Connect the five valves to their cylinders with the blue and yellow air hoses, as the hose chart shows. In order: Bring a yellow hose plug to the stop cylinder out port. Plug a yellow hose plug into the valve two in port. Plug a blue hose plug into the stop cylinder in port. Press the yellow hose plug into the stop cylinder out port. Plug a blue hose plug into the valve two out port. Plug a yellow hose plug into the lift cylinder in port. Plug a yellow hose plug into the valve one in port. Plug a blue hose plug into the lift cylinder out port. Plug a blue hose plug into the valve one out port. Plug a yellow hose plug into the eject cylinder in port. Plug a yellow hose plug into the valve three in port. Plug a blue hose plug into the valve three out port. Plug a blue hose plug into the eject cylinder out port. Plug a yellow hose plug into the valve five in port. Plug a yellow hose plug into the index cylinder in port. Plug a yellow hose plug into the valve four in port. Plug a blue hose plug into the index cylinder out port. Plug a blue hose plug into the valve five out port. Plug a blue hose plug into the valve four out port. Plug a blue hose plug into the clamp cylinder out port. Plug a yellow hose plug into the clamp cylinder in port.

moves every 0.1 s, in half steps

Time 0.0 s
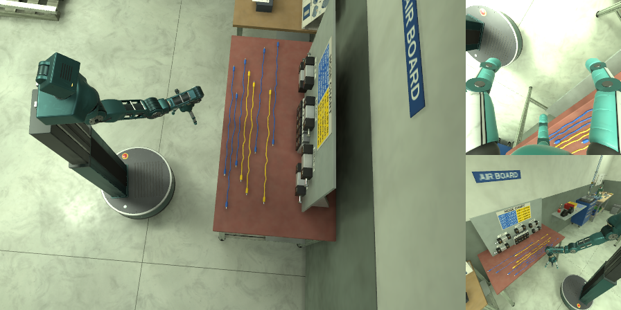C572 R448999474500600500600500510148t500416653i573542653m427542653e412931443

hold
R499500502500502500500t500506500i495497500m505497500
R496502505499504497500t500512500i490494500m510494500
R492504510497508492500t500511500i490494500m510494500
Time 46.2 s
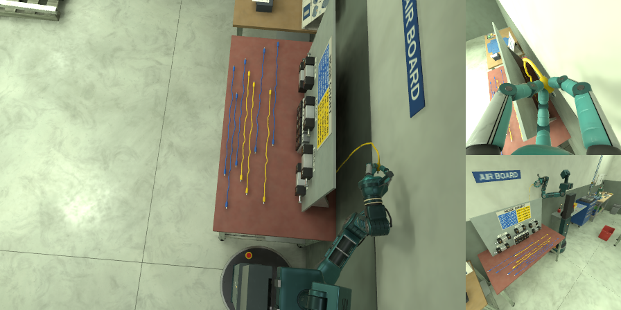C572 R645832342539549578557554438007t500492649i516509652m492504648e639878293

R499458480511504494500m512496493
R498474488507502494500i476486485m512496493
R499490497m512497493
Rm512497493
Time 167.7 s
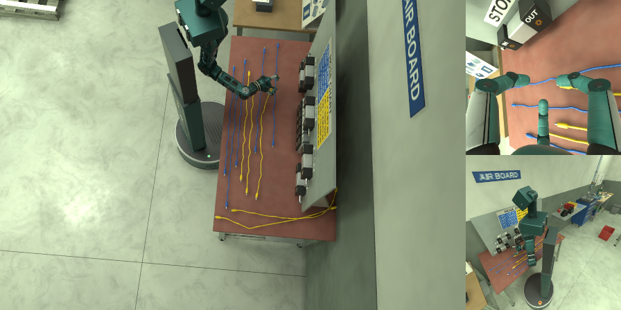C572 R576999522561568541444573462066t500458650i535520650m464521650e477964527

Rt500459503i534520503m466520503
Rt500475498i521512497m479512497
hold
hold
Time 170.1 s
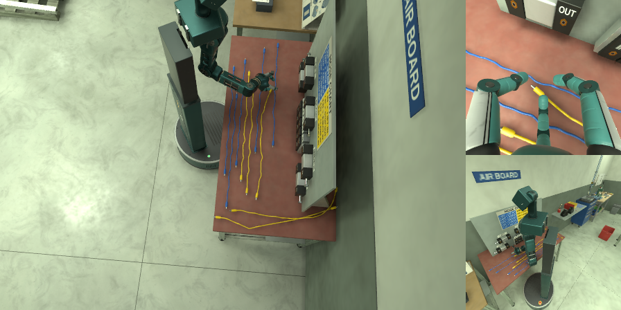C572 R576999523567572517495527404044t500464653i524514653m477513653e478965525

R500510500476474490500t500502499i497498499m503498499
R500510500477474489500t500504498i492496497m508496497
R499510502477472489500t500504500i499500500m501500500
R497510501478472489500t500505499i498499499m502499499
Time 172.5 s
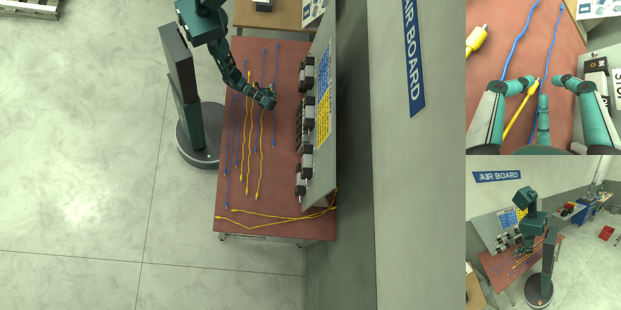C572 R575999524538556573590460483034t500474653i522512653m478513652e514961507

R501504498501474496500
R503502499503482499500
R502502501502490501500
R500500500500496500500
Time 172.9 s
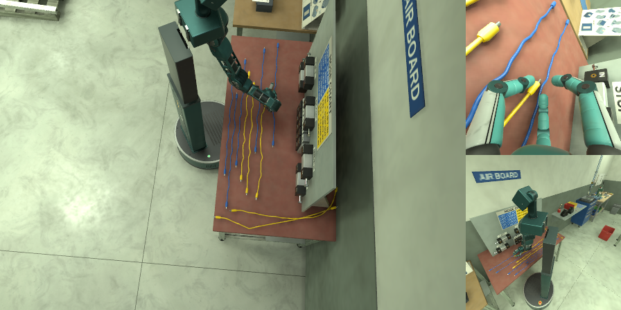C572 R575999524528554579591459496034t500474653i522512653m478513652e521958504

hold
R500500500
hold
hold
Rt500505500i496498500m504498500
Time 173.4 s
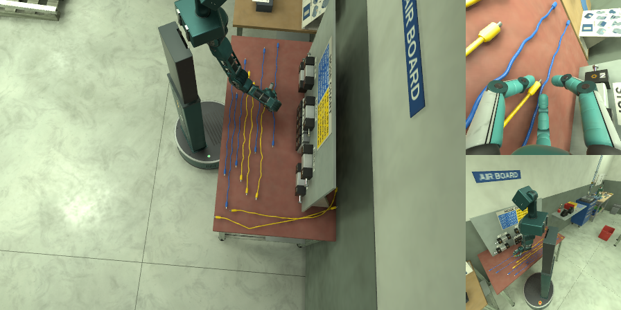C572 R575999524528554579591459496034t500474653i522512653m478513652e521958504

R499502497t500504499i495497499m504498499
R498506495500502500500t500502500i498499500m501499500
R498510493500504500500t500502499i498499499m502499499
R497512490498504499500t500505499i495497498m505497498
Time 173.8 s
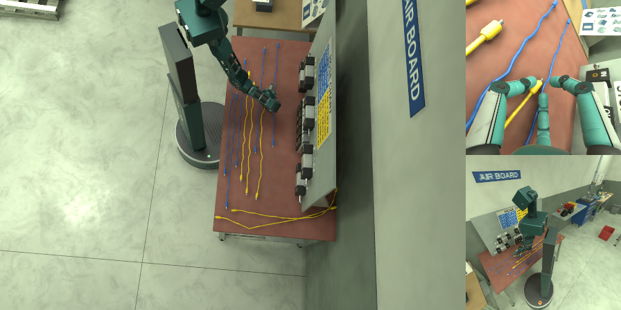C572 R575999523529554579591459495027t500478652i518511652m481511652e522957503

R495512490498504499500t500501500i499499500m501500500
R495512490t500503499i495497498m504498498
R499510491500502500500t500498501i502501501m498501501
R500506494500502500500i502501501
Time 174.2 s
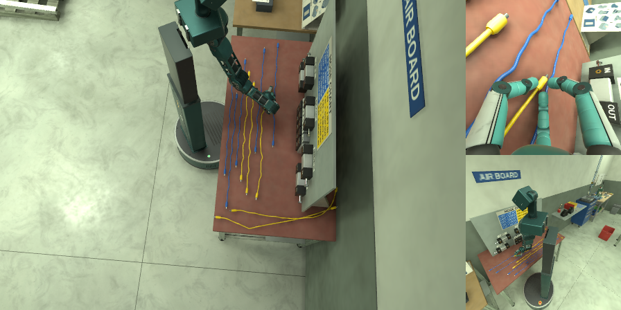C572 R574999521531555578591458493019t500481651i515508651m484509651e522957502

R499504497m498501502
Ri502501501
hold
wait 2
R500502500
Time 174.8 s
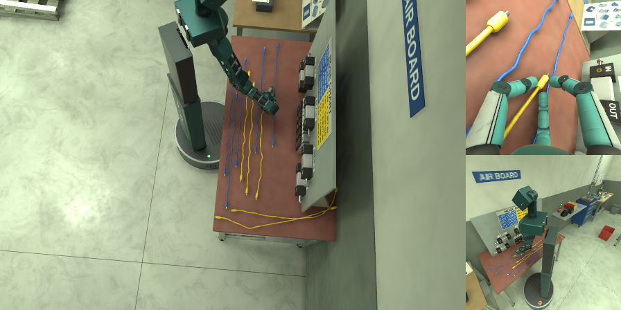C572 R574999520531555578591458493024t500479652i518510652m482510653e522957502

hold
R502502505
R505502510
R504500512
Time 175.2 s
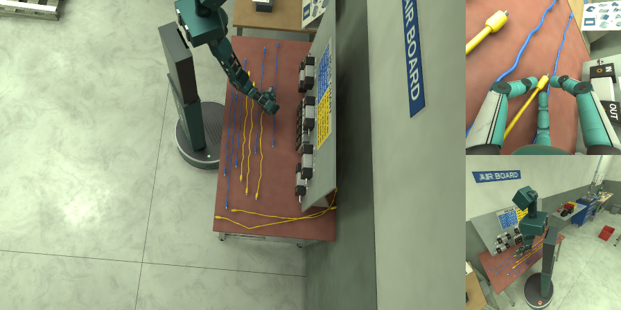C572 R574999521531555578591458493024t500480652i518510652m482510652e522957502

R504500512
R505502510t500499501
R503502508
Rt500498501
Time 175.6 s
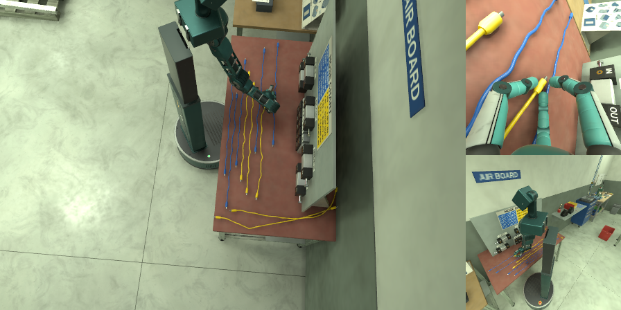C572 R575999523531555578591458493023t500480652i518510652m483510652e522957503

hold
Rm499501500
Rt500497501
Rt500504500i496497500m504498500
hold
R502500501t500505500i495497500
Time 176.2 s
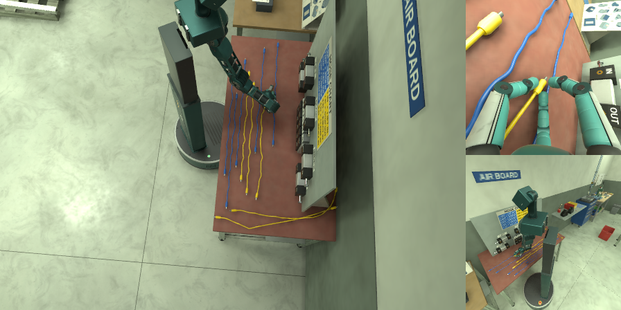C572 R575999523531555578591458493021t500482652i516509653m484509652e522957503

Rt500505500i495497500m504497500
Rt500500499i495497500m501500500
Rt500499500i495497500
Ri495497500
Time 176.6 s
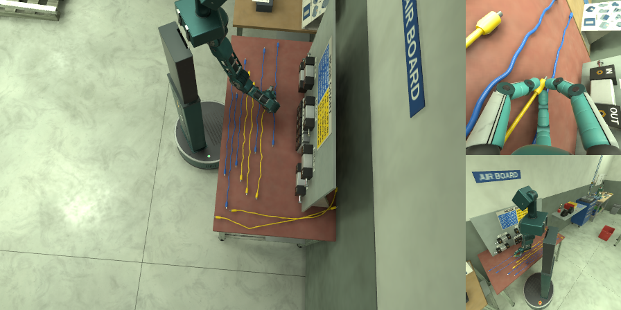C572 R575999523531555578591458493013t500484652i510506653m486508653e522957503

Ri495497499
Rt500501499i499499499m502499499
Rt500505498i496498497m506496497
Rt500508497i493496495m510494495
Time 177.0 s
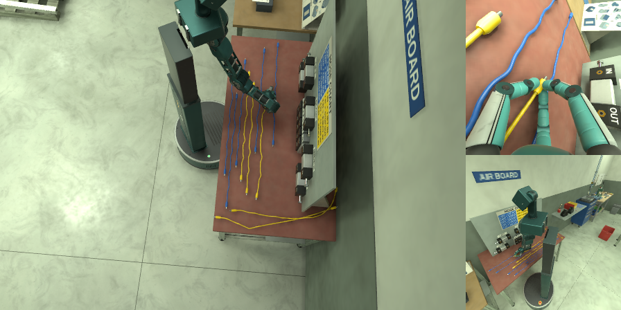C572 R575999523531555578591458493010t500484652i506503652m486508653e522957503

Rt500505498i496498497m506496497
Ri498499499
hold
hold
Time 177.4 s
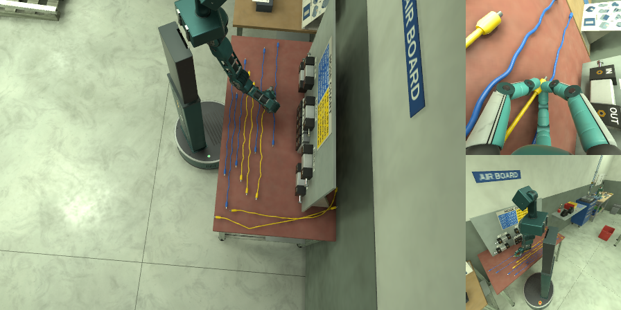C572 R575999523531555578591458493006t500485652i504502650m487507652e522957503

R500498500
R498494499
R498490499
R497490501
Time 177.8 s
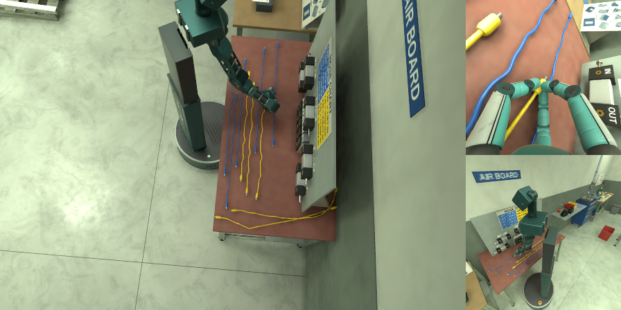C572 R575999523531555578591458493006t500485652i504502650m487507652e521957503

R499488502
R500484500
R500482500
R500484500
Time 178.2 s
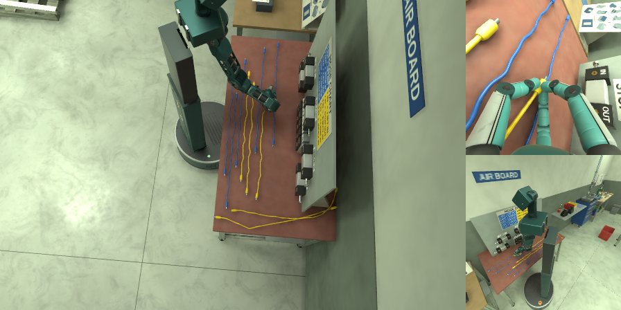C572 R575999523531555577591458493006t500485652i504502650m487507652e519958504

hold
R502496501
Ri500499500m505496497
Rm505496497
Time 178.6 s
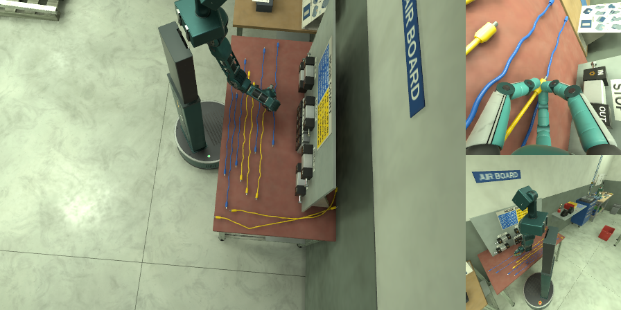C572 R575999523531555578591458493006t500485652i504502650m487507652e519959505

Rt500506497i498499499m506495496
R500498500500504500500i497498498m507494496
R502496501500508500500t500507497i497498498m507494496
R503494503500514500500i497498498m507494496
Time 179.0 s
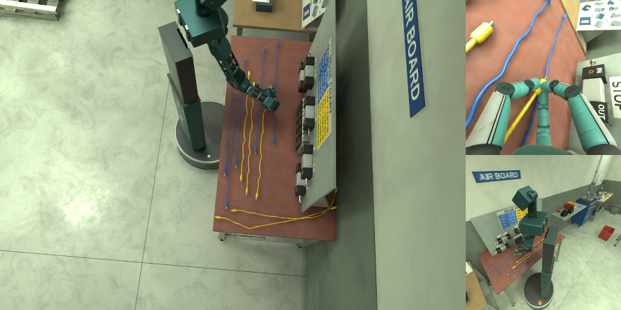C572 R576999523534555576590458489005t500485652i503502650m488507652e518959505

R507492505499518502500m507494496
R509488506499524502500m507494496
R510486506500528500500m507493496
R511486504500530500500m507493496
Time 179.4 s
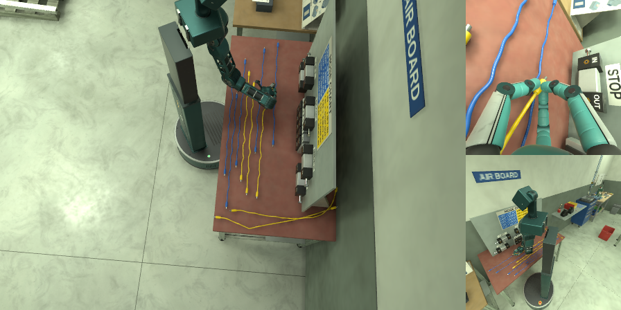C572 R578999524547556569587459474005t500485652i503502650m488507652e511962508

R511486504500528500500m507493496
R511488504501528498500m507493496
R513490505501528498500m507493496
R514490503501528498500i498498499m507493496
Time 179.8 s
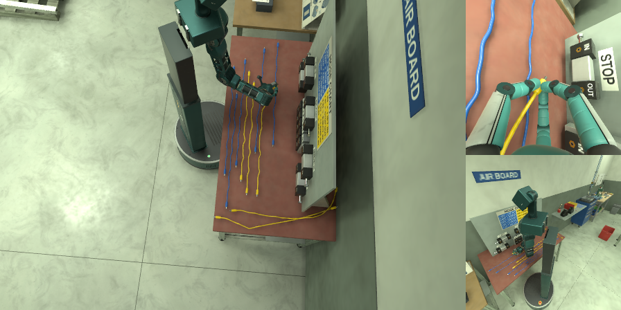C572 R581999525560556557580459456005t500485652i503502650m488507652e504964512

R516488504501528498500i498498499m507493496
R516490504501528498500i498498499m507493495
R514492503501528498500m507493495
R514494503501530496500m507493495
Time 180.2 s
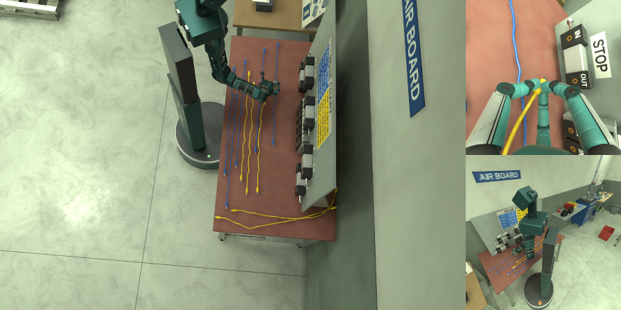C572 R585999525571555544569458441005t500485652i503502650m488507652e497965516

R517492505501532496500m507493496
R519492505501534496500m507493496
R520494504502536494500m507493496
R520494504502536494500t500508497i497498498m508492495
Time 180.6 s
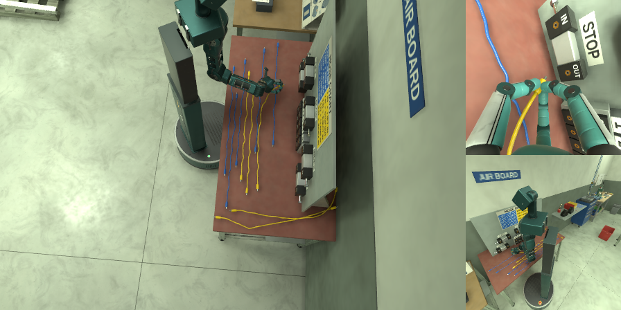C572 R589999525582552525550457425005t500486652i503502650m488507652e491965519

R520494504500536494500t500508496i496497497m510491494
R520494504500534494500i496497497m510491494
R520494504502532494500t499509495i495496496m510490493
R523494502501528496500i495497497m510490493
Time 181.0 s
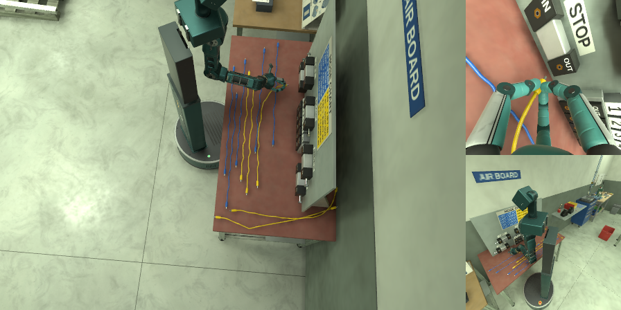C572 R594999526587549505529457415004t500486652i502501649m488507652e485965521

R523496502501522496500m510490493
R523496501501516496500t500506497i500499500m507492495
R524498499501510498500t500502500i499500500m504498499
R527500498t500502500i497499499m505497498
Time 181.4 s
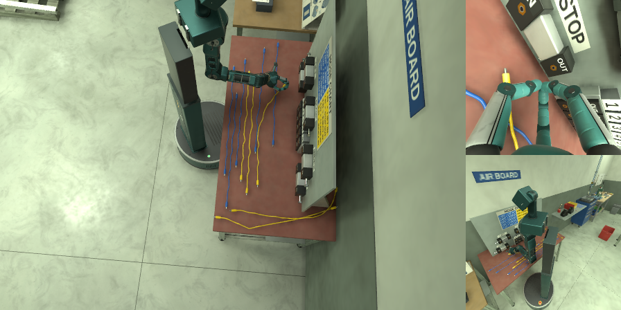C572 R599999525588547496519457412001t500488651i503502650m490506651e487965520

R500500500t500498502i503502503m499501502
R487500501t500502501i501501503m502499501
Rt500503501m503498501
Rt500505500m504497500
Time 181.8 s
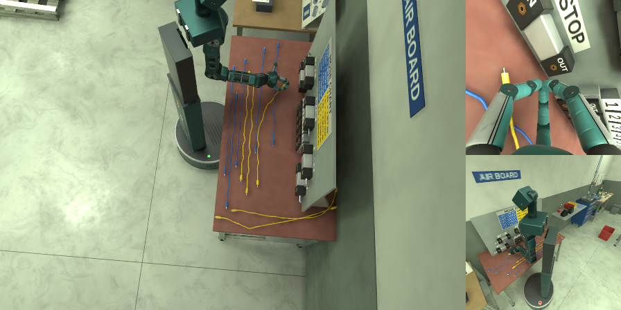C572 R598999525588547496519456412002t500489653i505503653m490506653e486965520

Rt500506500m505497500
Rt500502499i503502499m501499499
R500500500500498500500t500495499i508504499m496502499
R498500499500494500500t500489499i512507499m491505499
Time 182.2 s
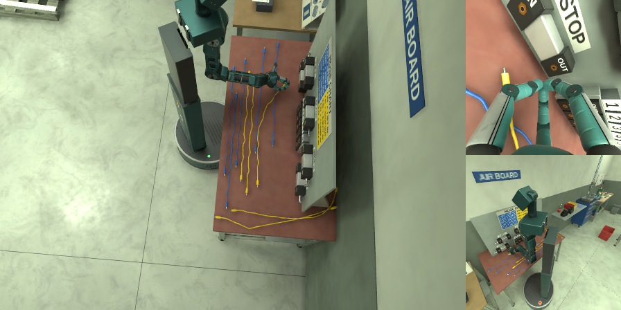C572 R598999525588547497520457412006t500488652i509505652m490506653e486965520

R494502500499488502500t500488500i512507500m489506500
R490506498499480502500m492505500
R489508500499474502500
R488510502499470504500
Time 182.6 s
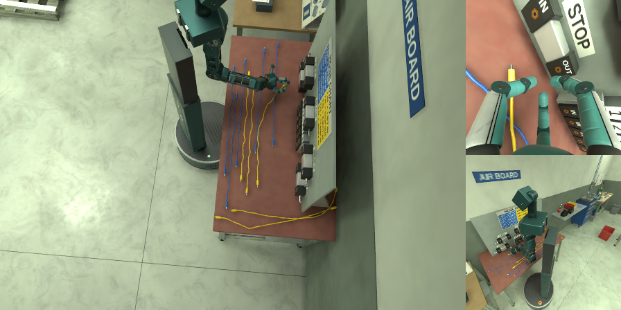C572 R596999526587549510534456417027t500478653i519511653m481511653e488965520

R490512503499470504500
R492514503501470503500
R494514504501468503500
R497510503499468502500
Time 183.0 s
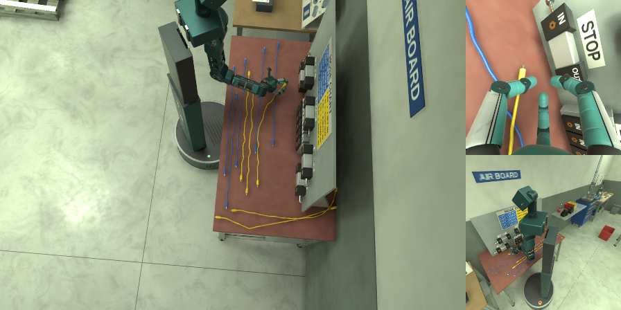C572 R594999527581550530553457427028t500478653i520511653m481511653e494965518

R499510504499468502500
R502512505500470500500
R504514506500470500500
R506514507502470501500
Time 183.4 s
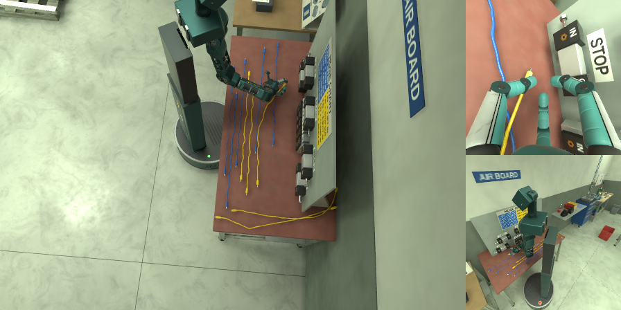C572 R594999529574550545566457439028t500478653i520511653m481511653e504964514

R506514507502468501500
R507516509501468498500
R509514510501472498500
R510514508501474498500
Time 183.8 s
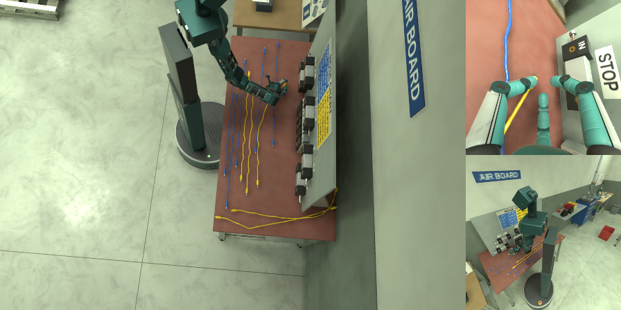C572 R595999531562548562579457456028t500478653i520511653m481511653e516960509

R507510505501480498500
R505506504501486498500
hold
hold
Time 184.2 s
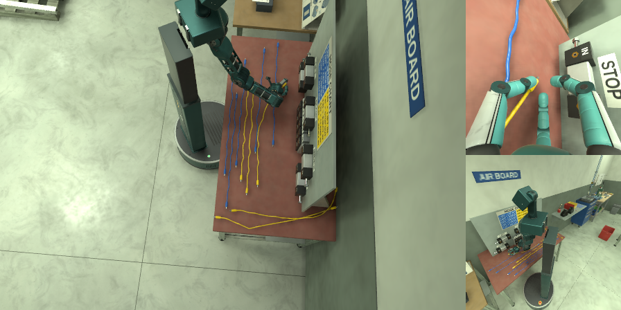C572 R596999532557547568582456462028t500478653i520511653m481511653e524957507

hold
R499502502t500501500i499500500m501500500
R501506503t500505498i495497498m505497498
R503508503499498502500t500502500i498499500m502499500
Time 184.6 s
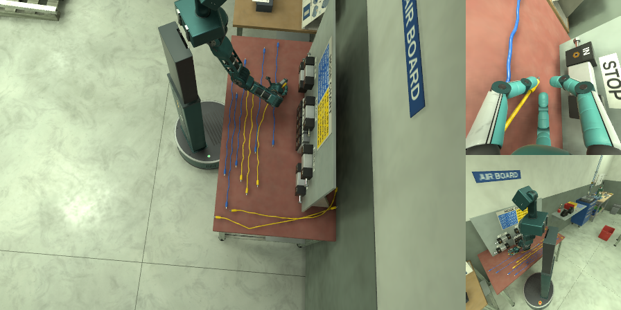C572 R596999532557547568582456462023t500481652i517510652m483510652e524957507

R503510503t500504498i495497498m505497498
R501514503500496500500t500507497i491495496m509495496
R501516503500496500500t500499501i500500501m499500501
R501514503t500497502i503502502
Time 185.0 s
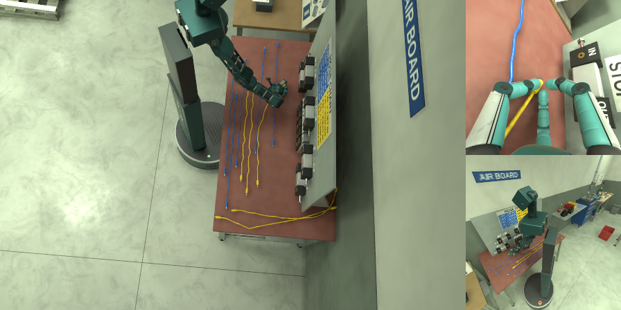C572 R596999533555547569583456464011t500485650i512507650m488507650e528955505

R501512503499498502500
R499510502
R500506500500498500500
hold
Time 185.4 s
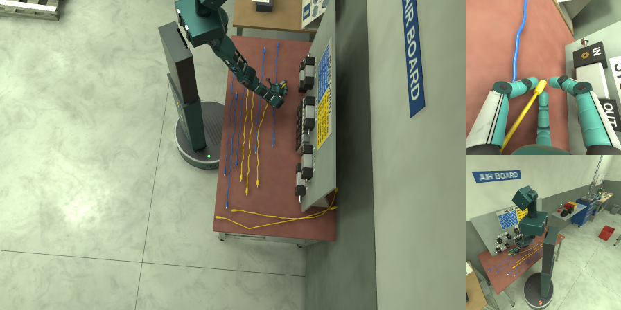C572 R596999534553547570583457466022t500481653i517510652m483510653e532952504

hold
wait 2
Rm499501500
R500502500
hold
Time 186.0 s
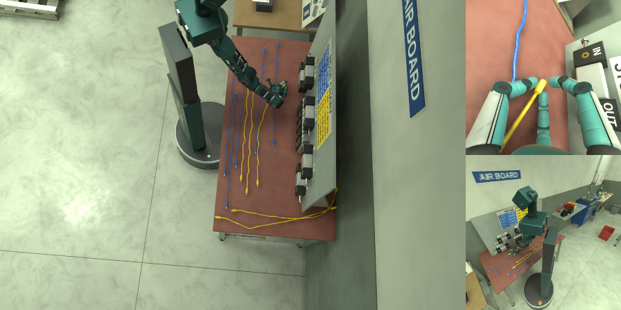C572 R597999533553547570583457466022t500480653i517510652m484509652e533952504

Rm498501500
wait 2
R502502501t500501499i499499499m499500500
R504502501t500507497i492495496m507496497
Rt500512494i485491492m513492493
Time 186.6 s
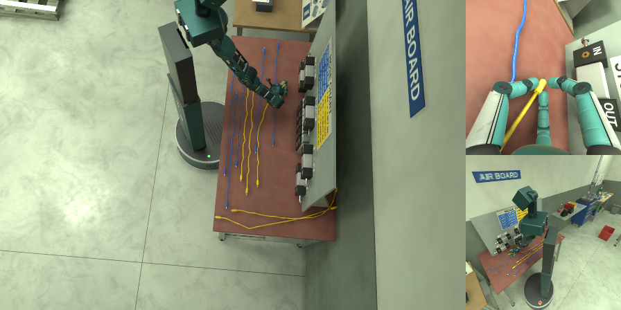C572 R597999533554548570583457466018t500482652i515509651m486508651e534951504

R502502501t500514494i482490490m516491491
R500502500t500507497i493496497m509495496
Rt500504499i504502503m503498499
Rt500505498i504502503m505497498
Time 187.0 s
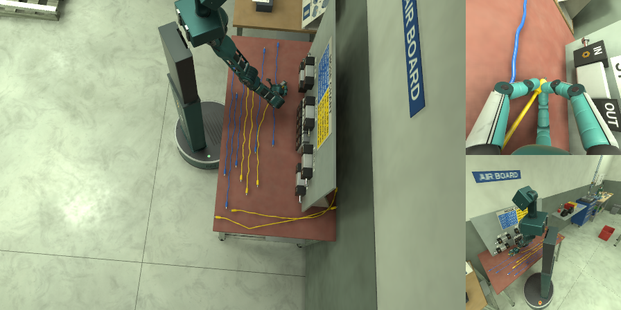C572 R597999533553547570583457466006t500484651i504502646m488507650e535951503

Rt500508496i499500500m509495495
Rt500510495i495497497m511494494
Rt500512495i493496496m513493493
Rt500513494i494496496m514492492
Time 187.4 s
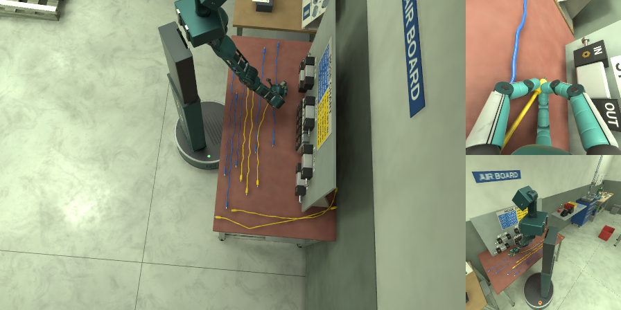C572 R597999533553548570583457466005t500485651i503502646m489507650e535951503

Rt500514494i494496496m515491491
R499500502
R499496502
R499492502
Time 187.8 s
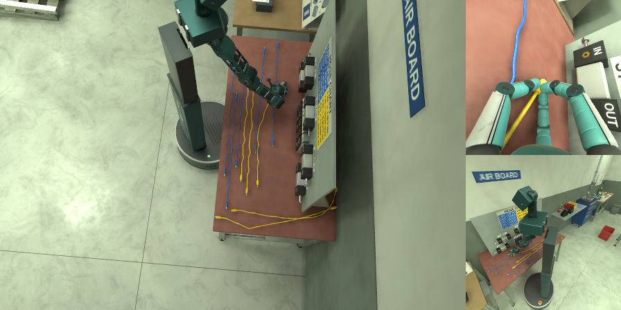C572 R597999533553548570583457466004t500485652i503501646m488507650e534951504

R500488500t500511495i497498498m513493493
R500488500t500509496i499500500m510494495
R500492500
hold
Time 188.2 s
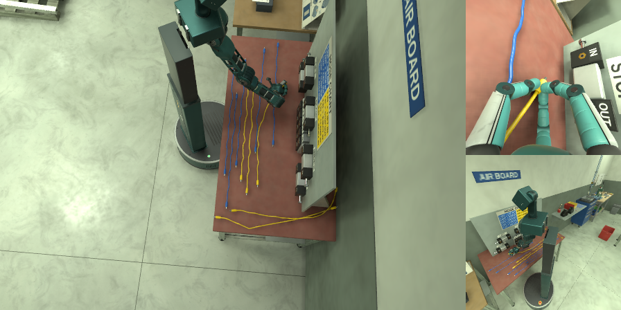C572 R597999533553548570583457466005t500485652i503502646m488507651e531953505

hold
hold
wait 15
R500498500500502500500
R499494497500506500500
